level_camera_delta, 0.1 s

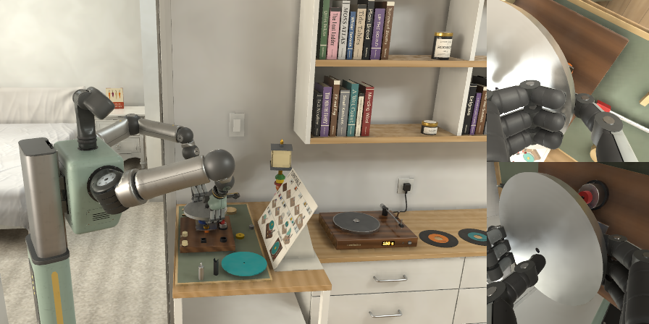R -122 824 1793, -27 81 52, 36 59 -72, 50, tips 0 -35 145, 23 33 147, 0 33 147, -23 33 147. L -183 843 1915, 16 94 -31, -43 35 84, 0, tips 0 0 145, 23 -11 108, 0 -11 108, -23 -11 108. Base. Camera 954, 1 32 95, 100 -2 0

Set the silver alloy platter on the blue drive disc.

R500503499500500500497t500500500i500499500m500497500r500500500 L500502499t500497499i500500501m500500501r500500501 B500500500
